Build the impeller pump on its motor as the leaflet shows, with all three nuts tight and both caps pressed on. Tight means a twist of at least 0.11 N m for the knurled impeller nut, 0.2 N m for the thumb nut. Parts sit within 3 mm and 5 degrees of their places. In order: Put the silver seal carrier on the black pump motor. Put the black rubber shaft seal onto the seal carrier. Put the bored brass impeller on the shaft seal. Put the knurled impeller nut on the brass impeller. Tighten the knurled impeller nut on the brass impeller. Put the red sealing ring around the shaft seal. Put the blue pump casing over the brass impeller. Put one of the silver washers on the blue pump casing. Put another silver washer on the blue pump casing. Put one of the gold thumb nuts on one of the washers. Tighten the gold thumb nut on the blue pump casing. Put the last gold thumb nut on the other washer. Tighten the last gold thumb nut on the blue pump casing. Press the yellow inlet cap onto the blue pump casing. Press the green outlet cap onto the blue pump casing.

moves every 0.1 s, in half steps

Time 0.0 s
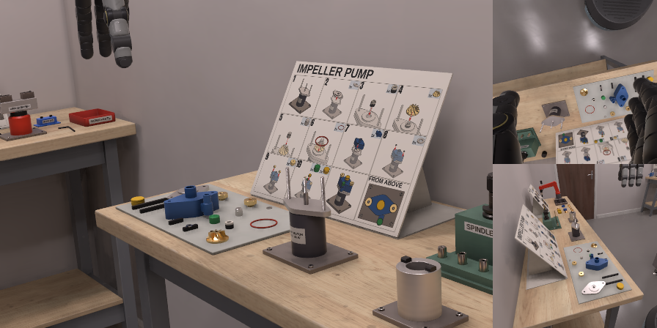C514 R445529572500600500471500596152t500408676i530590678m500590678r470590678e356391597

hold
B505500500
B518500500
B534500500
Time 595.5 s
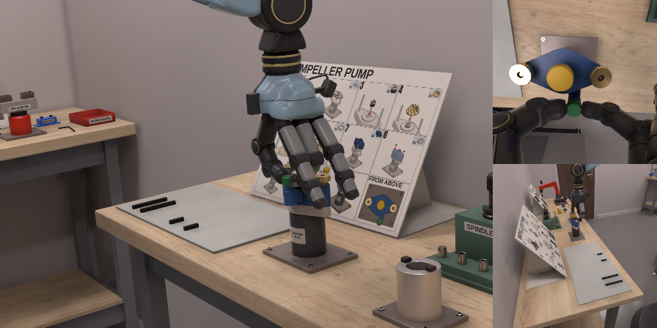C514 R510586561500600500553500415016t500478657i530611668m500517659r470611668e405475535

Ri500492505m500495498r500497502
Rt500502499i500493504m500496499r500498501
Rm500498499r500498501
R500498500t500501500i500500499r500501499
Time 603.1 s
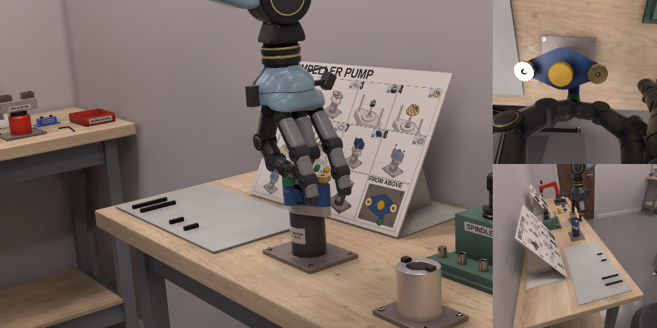C514 R510583561500600500553500415000t500489656i530595676m500506658r470596676e405473535

R500482500t500440526i500517491m500567525r500520488
R498472502t500422517i500520487m500576518r500520487
R496466502t500429504i500516489m500570502r500518487
R496438500t500465494i500513490m500534493
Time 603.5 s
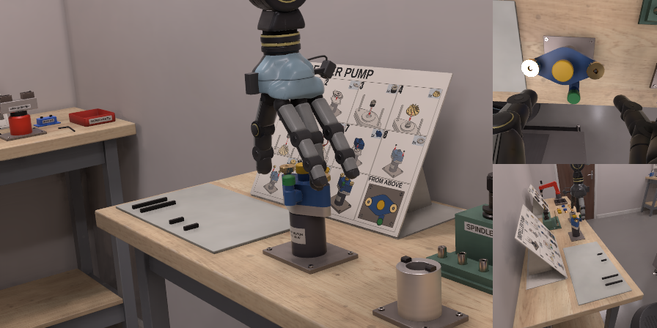C514 R510577561500600500553500415131t500422681i530617663m500577682r470619662e403469536

R488426497t500485495m500514496
R483428494
R483432494t500496499
R481436494t500499499
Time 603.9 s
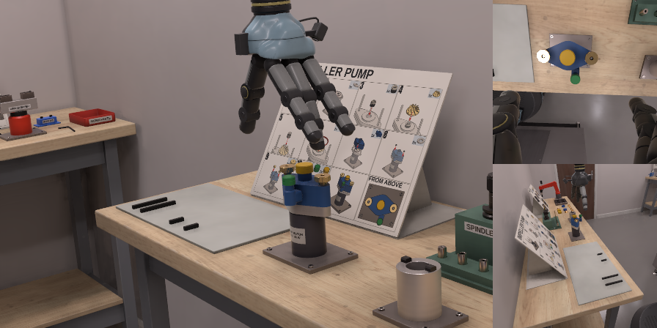C514 R507562560500600500553500415152t500407676i530624658m500591678r470625657e398460536

R481444494
R483454494
R487468495
R492480499t500499500
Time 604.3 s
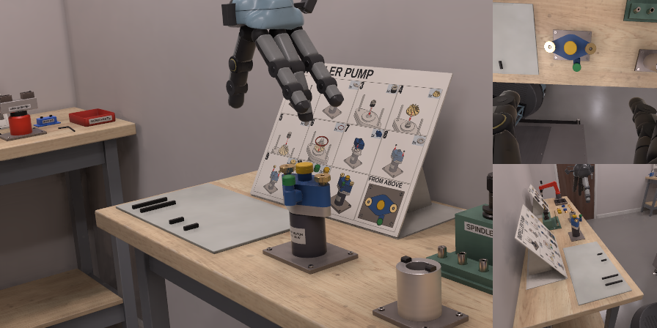C514 R503552559500600500553500415152t500408676i530624658m500591678r470625657e393455536

R498490500
hold
hold
hold
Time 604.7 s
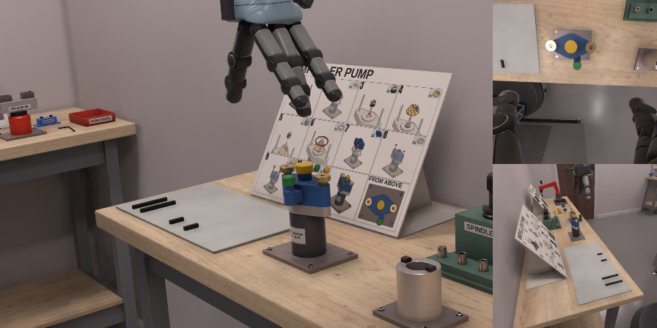C514 R503551559500600500553500415152t500407676i530624658m500591678r470625657e393454536

hold
hold
hold
hold
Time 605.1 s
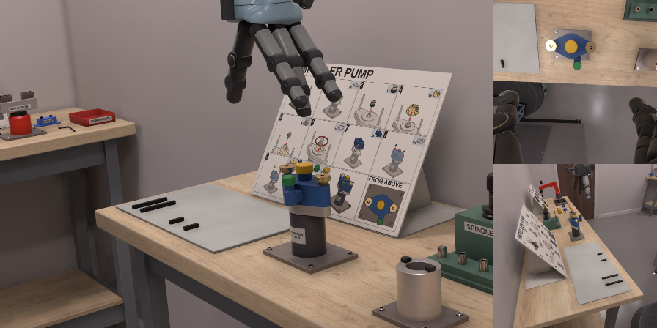C514 R503551559500600500553500415152t500407676i530624658m500591678r470625657e393454536

hold
hold
hold
hold
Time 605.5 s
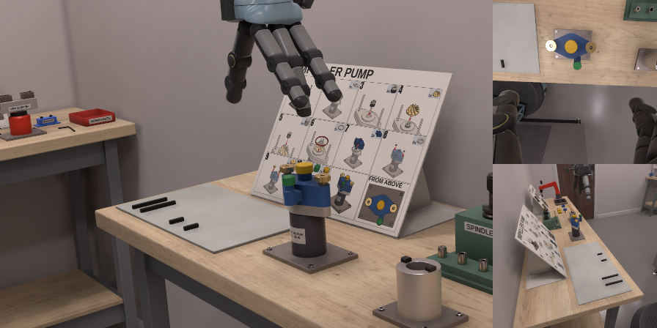C514 R503551559500600500553500415152t500407676i530624658m500591678r470625657e393454536

done
